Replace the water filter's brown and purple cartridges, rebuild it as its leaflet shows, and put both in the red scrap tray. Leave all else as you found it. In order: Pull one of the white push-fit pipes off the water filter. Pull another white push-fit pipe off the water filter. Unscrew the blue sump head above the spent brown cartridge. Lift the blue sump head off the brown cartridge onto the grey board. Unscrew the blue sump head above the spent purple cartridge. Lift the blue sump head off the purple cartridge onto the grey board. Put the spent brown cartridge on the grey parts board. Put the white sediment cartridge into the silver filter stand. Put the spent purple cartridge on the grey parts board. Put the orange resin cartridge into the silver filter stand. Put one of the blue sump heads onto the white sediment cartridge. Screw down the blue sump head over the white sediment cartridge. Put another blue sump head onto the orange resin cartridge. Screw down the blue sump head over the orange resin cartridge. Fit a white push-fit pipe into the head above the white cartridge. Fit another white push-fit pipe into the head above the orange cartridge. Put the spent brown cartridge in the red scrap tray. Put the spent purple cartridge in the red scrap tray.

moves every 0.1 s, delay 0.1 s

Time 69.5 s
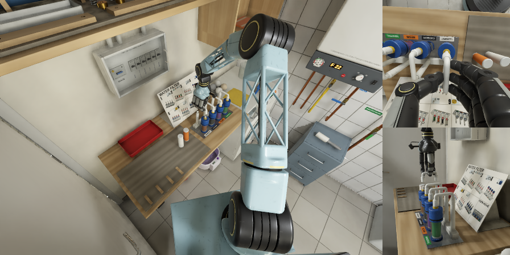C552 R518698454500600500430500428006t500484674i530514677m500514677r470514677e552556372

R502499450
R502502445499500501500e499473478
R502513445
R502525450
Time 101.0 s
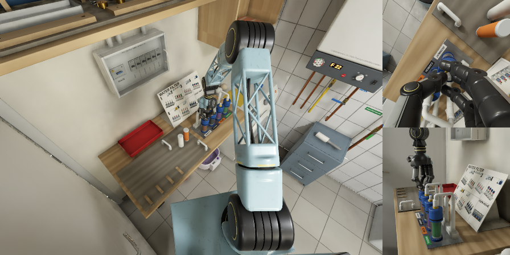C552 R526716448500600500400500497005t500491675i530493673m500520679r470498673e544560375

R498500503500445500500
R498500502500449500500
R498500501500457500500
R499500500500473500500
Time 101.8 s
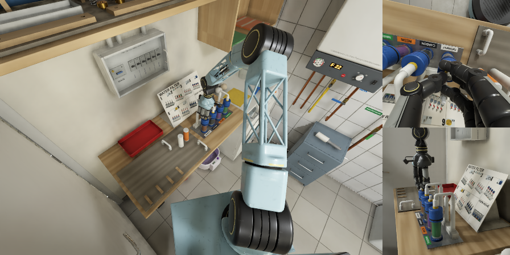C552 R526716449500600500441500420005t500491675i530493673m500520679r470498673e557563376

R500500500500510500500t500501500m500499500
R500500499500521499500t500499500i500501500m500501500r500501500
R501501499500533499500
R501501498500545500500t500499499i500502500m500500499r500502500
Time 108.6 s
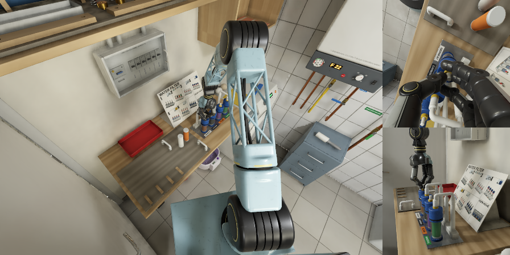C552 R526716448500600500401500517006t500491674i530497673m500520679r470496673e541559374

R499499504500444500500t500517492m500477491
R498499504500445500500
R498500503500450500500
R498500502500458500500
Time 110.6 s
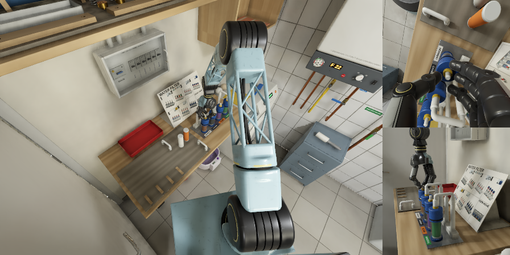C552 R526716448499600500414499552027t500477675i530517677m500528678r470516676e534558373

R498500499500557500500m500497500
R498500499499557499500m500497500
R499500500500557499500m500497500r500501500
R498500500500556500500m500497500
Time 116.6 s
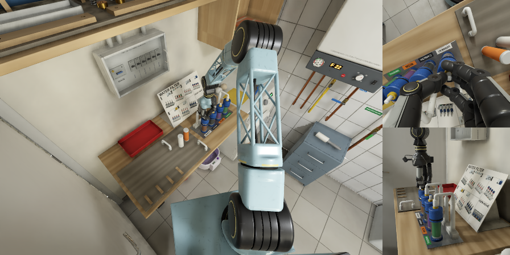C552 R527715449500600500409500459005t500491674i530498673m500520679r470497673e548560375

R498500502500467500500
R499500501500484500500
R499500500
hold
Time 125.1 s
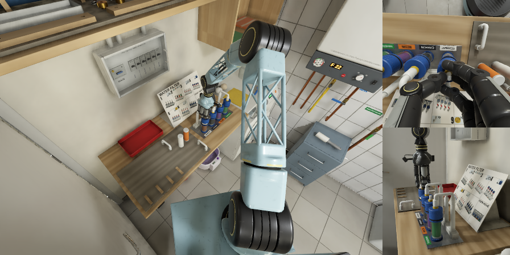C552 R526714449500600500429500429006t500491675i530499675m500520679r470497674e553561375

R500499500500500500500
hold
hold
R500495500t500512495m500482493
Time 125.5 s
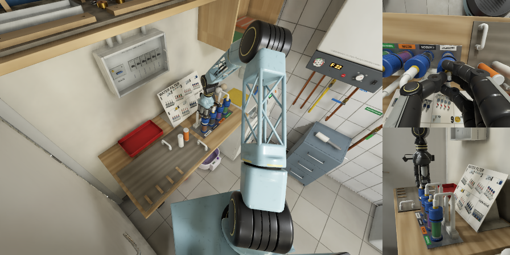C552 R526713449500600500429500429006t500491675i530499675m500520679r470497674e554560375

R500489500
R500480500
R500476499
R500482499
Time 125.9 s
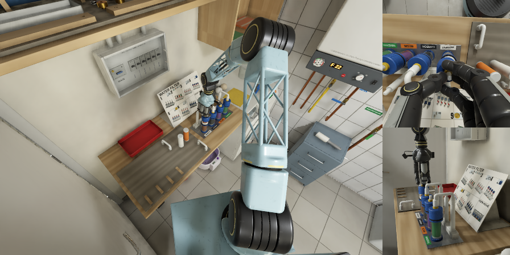C552 R526708449500600500429500429006t500491675i530499675m500520679r470497674e554558373

R500493500
hold
hold
Ri500499500m500481493r500499500
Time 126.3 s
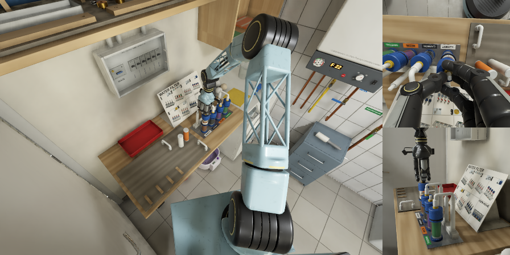C552 R526705449500600500429500429006t500491675i530499675m500520679r470497674e554555371

R499491497
R498476495
R494474483
R488491465499500501500m500480492
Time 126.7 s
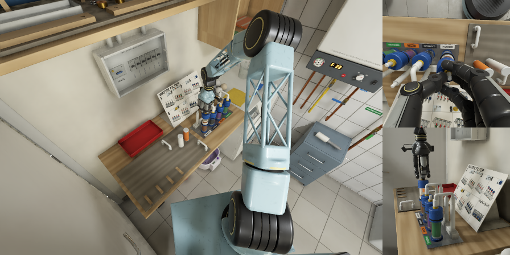C552 R526699448500600500429500429006t500491675i530498675m500520679r470496674e554553369

R482512453
R481522451498500501500
R481525451498500502500
R481526451
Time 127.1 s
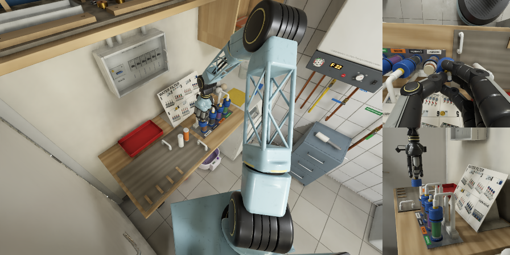C552 R518705428498600499429498429006t500491675i530498675m500520679r470496674e551546364

R482527451
R481527451499500501500
R482528452498500502500
R483531453
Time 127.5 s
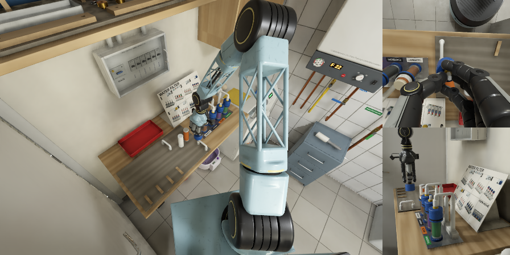C552 R510717408497600497429496429006t500491675i530498675m500520679r470496674e543546364

R485536458
R486542465499500501500
R490543475
R496539485
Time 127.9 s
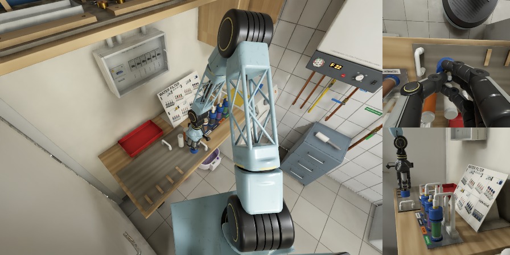C552 R505733394495600496429494430006t500491675i530498675m500520679r470496674e533554370

R498529494t500511496m500479491
R499520498
R500511500
R501504500
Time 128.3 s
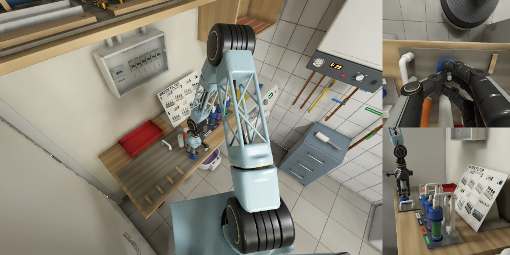C552 R504742392495600496429494429006t500491676i530498675m500520679r470496674e528561374

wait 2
Rt500508497m500483494r500499500
Rt500503499m500494498r500499500
Rt500499500m500501500r500501500
Ri500501500
Rt500499500i500502500r500502500
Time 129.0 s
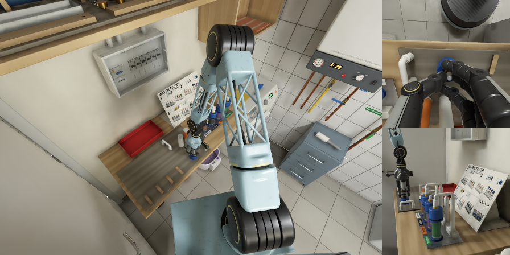C552 R504742392495600496429494429008t500490676i530498675m500522679r470496674e527561374

Rt500499500m500500499r500502500
Rt500497499i500504500m500503499r500504500
Rt500492500i500511502m500506500r500511502
Rt500487500i500517503m500509500r500518503
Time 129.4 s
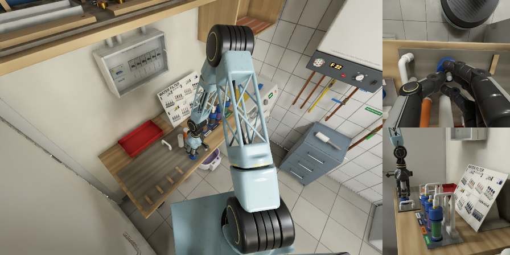C552 R504742392495600496429494429012t500488675i530501674m500524678r470499674e527561374

R500500500t500487500i500518503m500509500r500519503
Rt500488500i500517502m500510500r500519502
Rt500489500i500515501m500510500r500517502
Rt500489500i500514500m500511500r500515501
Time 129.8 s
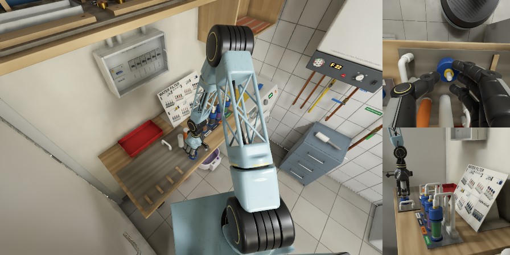C552 R504743392495600496429494429041t500472676i530525678m500537678r470524678e527561375

Rt500488500i500513500m500511499r500513500
Rt500488500i500512500m500511500r500512500
Rt500489500i500511500m500510500r500511500
Rt500492500i500507500m500506500
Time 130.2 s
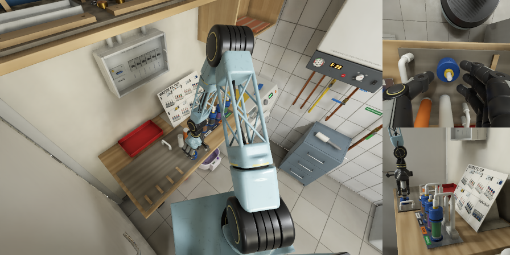C552 R504743392495600496429494429067t500459676i530540678m500550678r470539678e527561375

Rm500502500
R500498500m500499500
R500489500m500498500
R501478501500502500500m500497500e507482489
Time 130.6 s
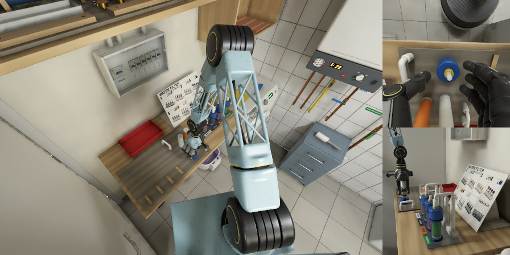C552 R504741392495600496429494429073t500455676i530543678m500551678r470543678e528560374

R504469506500511500500m500497500e511475484
R508466512500521500500m500497500e513474483
R511471520500533500500m500497500
R515478524500542500500m500497500
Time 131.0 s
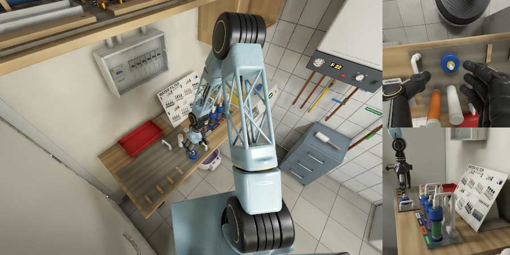C552 R506730395494600498417494445070t500455676i530543678m500548678r470543678e531552369

R516482527500547499500m500497500
R516482527500547499500m500497500
R515482526500547499500m500497500
R516482527500547499500
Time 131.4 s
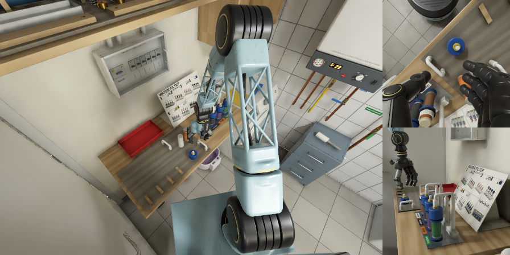C552 R513721407495600502401495515067t500455676i530543678m500545678r470543678e531546363

R516482527500546500500
R515482527500546500500
R515482527500546499500
R515481527500547499500
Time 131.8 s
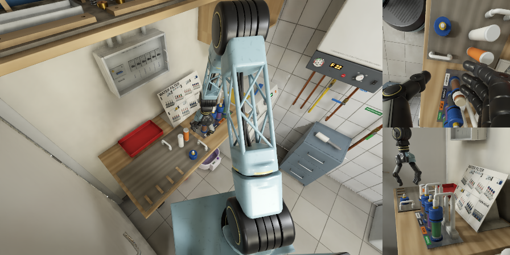C552 R519715417496600504426495567066t500454676i530543678m500544678r470543678e528544361

R515482527500547499500
R516482527499547499500e473503496
R516482527499546499500e472506498
R515482528500546500500e474508499
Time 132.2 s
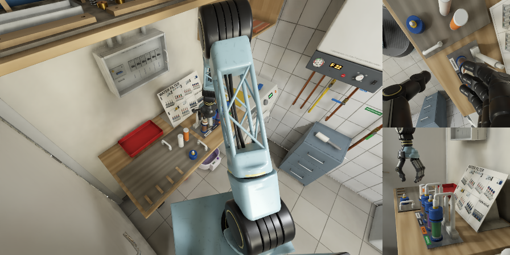C552 R526707429500600503491497600066t500454676i530543678m500544678r470543678e516544359

R515482527500547500500e476510500
R516483527500547500500
R516485528500547499500
R516488528500548499500
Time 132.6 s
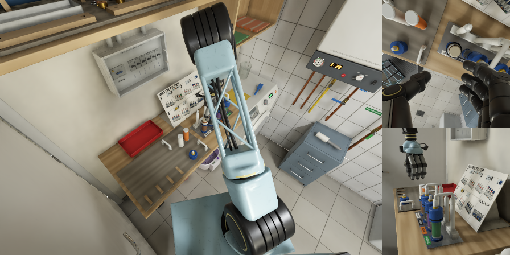C552 R532699440501600502555497584066t500454676i530543678m500544678r470543678e507549360

R516494528500548500500
R517497528500548500500
R518500529501549500500
R517500529501549500500
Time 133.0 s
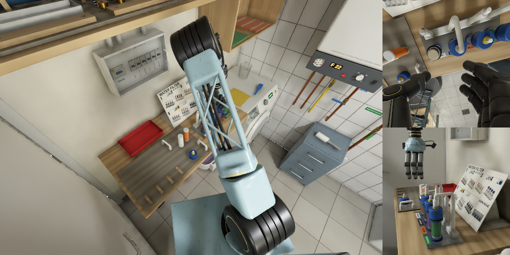C552 R538697450502600500592498538066t500454676i530543678m500544678r470543678e502556364

R516501527501548501500
R516501527501547501500e494531517
R516501527501546500500
R515501527501546500500
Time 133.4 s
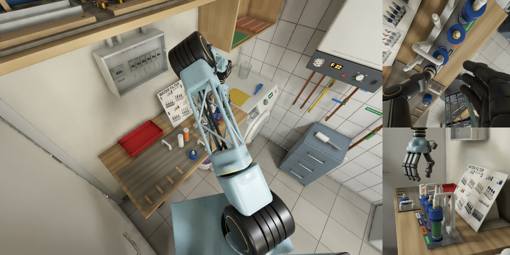C552 R544698461501600499596499472066t500454676i530543678m500544678r470543678e500568371

R516501526501546500500
R517501526501545500500
R515500526502544500500
R514500525502543500500
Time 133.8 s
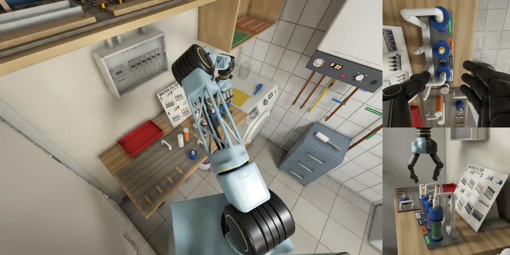C552 R551698473501600499553499415066t500454676i530543678m500544678r470543678e502583379

R512500521502537500500e507522511
R510501515501528501500e506519509
R506501509501516500500e504510505
R503500504501507500500e502504502
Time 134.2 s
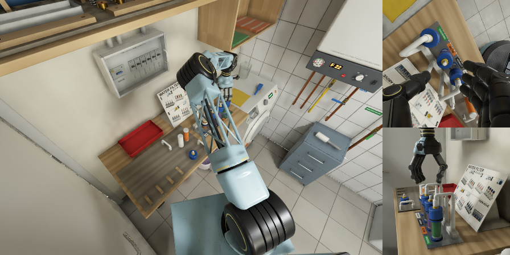C552 R556698480500600500515500401066t500454676i530543678m500544678r470543678e504591383

hold
hold
hold
R500514500500499500500
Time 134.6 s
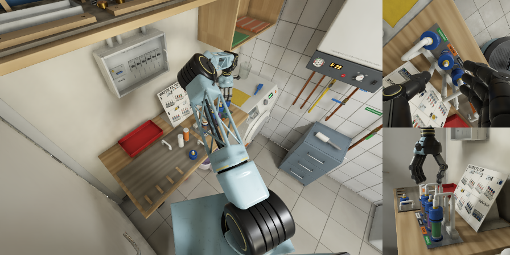C552 R556698480500600500513500401066t500454676i530543678m500544678r470543678e504591383

R500528500
R500539500500499500500
R500539501500499500500
R500538500
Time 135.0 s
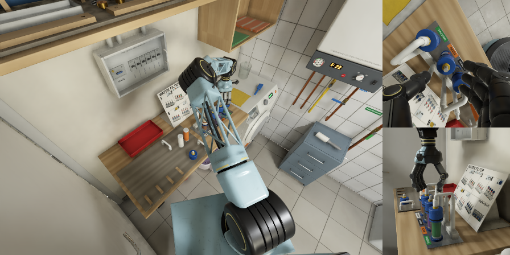C552 R556709480500600500514500401066t500454676i530543678m500544678r470543678e505596384

R501536500
R500530500
R500522499e499515503
R500510500
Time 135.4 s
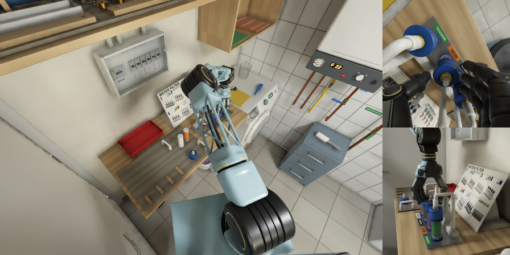C552 R555724480500600500515500401066t500454676i530543678m500544678r470543678e507606387

hold
R499500500
hold
hold
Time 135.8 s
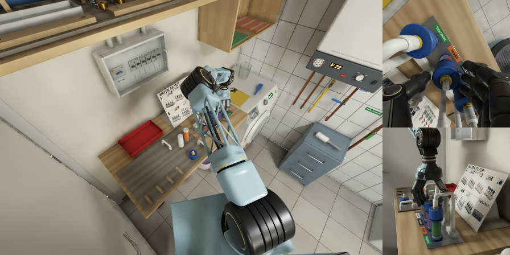C552 R555725480500600500515500401066t500454676i530543678m500544678r470543678e506607387

hold
Rt500502500i500498500m500498500r500498500
Rt500505500i500495500m500494500r500495500
Rt500509500i500492500m500491500r500491500
Rt500511500i500490500m500489500r500489500
Rt500507500i500494500m500499500r500494500
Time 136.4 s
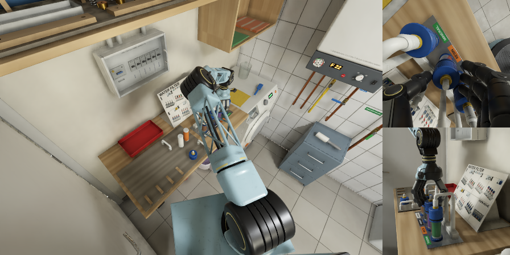C552 R555725480500600500515500401055t500459676i530537678m500538678r470537678e506607387

Rt500508498i500498499m500496498r500499499
Rt500517495i500496498m500490497r500496498
Rt500524492i500492497m500485496r500492497
Ri500493498
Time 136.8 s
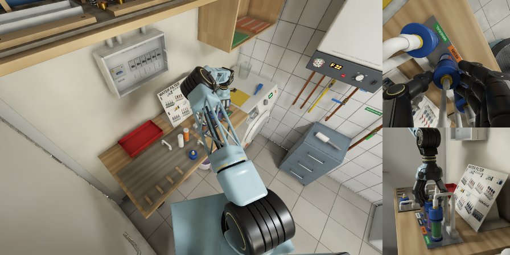C552 R555725481500600500515500401052t500462676i530531677m500538678r470531677e506607387

R501499499t500525493i500492499m500481497r500492499
R501498499500499500500m500480496
R501498499500496500500
R501499499500491500500i500495499
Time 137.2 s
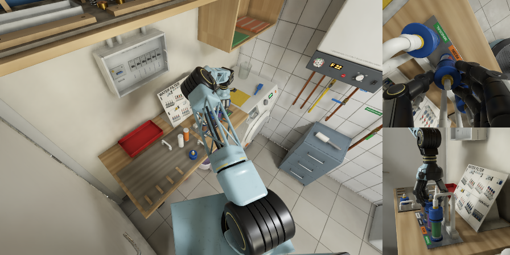C552 R555725481500600500515500401051t500464675i530526676m500539678r470525676e507607387

R501499499500487500500m500479496
R501499499500484500500
R501499499500483500500
R501499499500483500500
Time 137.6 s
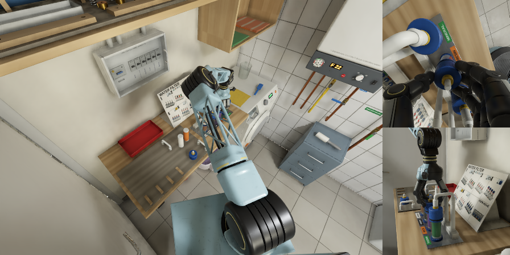C552 R555725481500600500531500405051t500464675i530526676m500539678r470525676e508606387

R501499499500485500500
R502499499500488500500
R502499499500493500500
R502499499501497500500
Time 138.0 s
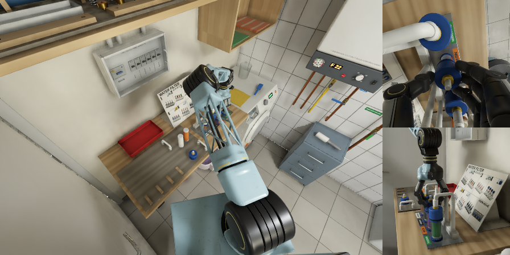C552 R555725481500600500550500413051t500465675i530526676m500539679r470525676e509605388

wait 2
Rt500518495i500496499m500483497r500497499
Rt500506499i500499500m500494500r500499500
Rt500499500i500501500m500501500r500501500
hold
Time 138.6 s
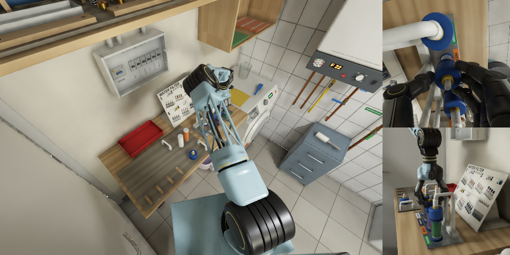C552 R555725481500600500552500415052t500464676i530526676m500539679r470525676e509604387

Ri500501500m500501500r500501500
Rt500500499i500502500m500501500r500502500
Rt500498500i500503500m500503500r500504500
Rt500494500i500510501m500506500r500512501
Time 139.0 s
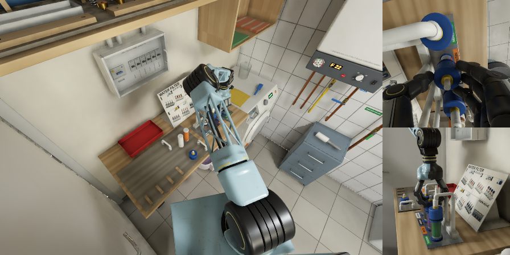C552 R555725481500600500552500415056t500461676i530528676m500541679r470526676e509604388

Rt500491500i500513501m500507499r500516501
Ri500512501m500504499r500513501
Rt500497500m500500499r500507501
Rm500498500r500503501
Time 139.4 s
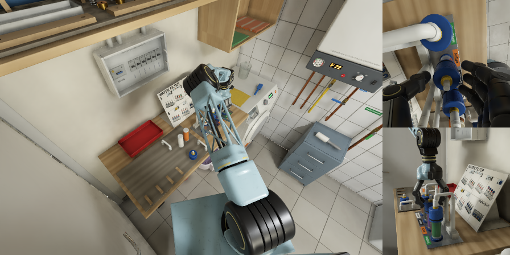C552 R556725481500600500552500415070t500453676i530542677m500547678r470542677e509604388

R500499500m500497500
R500493499
R500487499
R499481501
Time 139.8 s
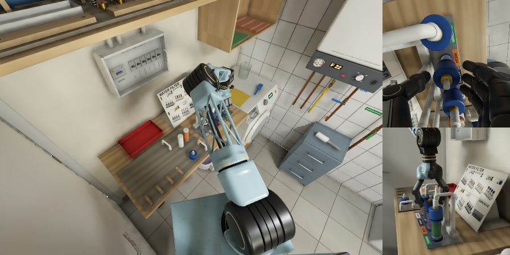C552 R556723481500600501552500415067t500454676i530542678m500544678r470543678e509603387

R499481501e498494499
R499487501
R500495500
hold
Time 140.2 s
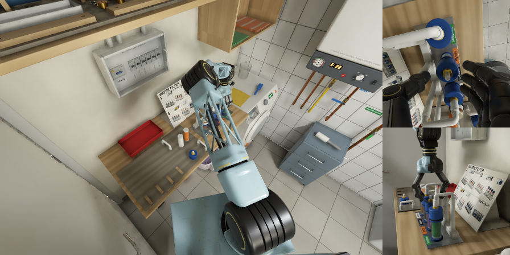C552 R555717481500600501552500415067t500454676i530542678m500544678r470543678e508600386

hold
hold
Rt500503500i500497500m500497500r500496500
Rt500505500i500496500m500495500r500495500
Ri500496500m500495500r500495500
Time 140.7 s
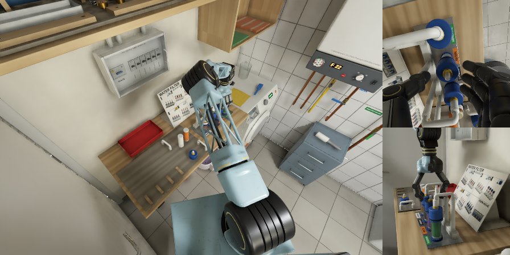C552 R555717481500600500552500415066t500454676i530542678m500544678r470543678e508600386

Rt500505500i500496500m500495500r500495500
Rt500505500i500496500m500495500r500495500
Rt500505500i500496500m500495500r500495500
Rt500505500i500496500m500495500r500495500
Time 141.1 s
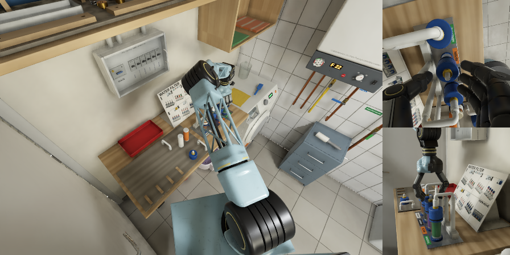C552 R555717481500600500552500415053t500460676i530537678m500537678r470536678e508600386

Rt500505500i500496500m500495500r500495500
Rt500505500i500496500m500495500r500495500
Rt500505500i500496500m500495500r500495500
Rt500505500i500496500m500495500r500495500
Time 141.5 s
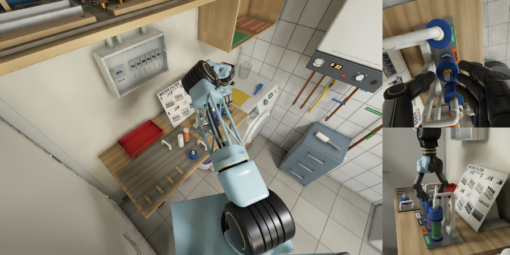C552 R555717481500600500552500415043t500465676i530532678m500532678r470530678e508600386

Rt500505500i500496500m500495500r500495500
Rt500505500i500496500m500495500r500495500
Rt500505500i500496501m500495500r500495500
Rt500504500i500496501m500495500r500495500
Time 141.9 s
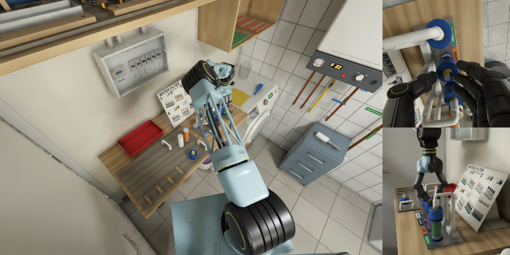C552 R555717481500600500552500415030t500471676i530527678m500525678r470524678e508600386

Rt500504500i500496500m500495500r500495500
Rt500504500i500494500m500495500r500495500
Rt500504500i500494500m500495500r500495500
Rt500504500i500495500m500495500r500495500
